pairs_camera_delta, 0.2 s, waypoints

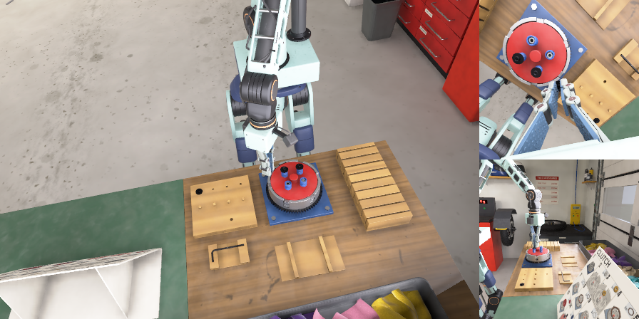R 78 21 939, 13 62 77, -45 73 -51, 8. Base. Camera 903, -13 -62 -77

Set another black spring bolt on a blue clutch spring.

position x=+39 y=+0 z=-10 rotation rx=-1.5 ry=-7.0 rz=-9.6 grip=-8 | base forward=+0 left=+0 turn_left=+0.0
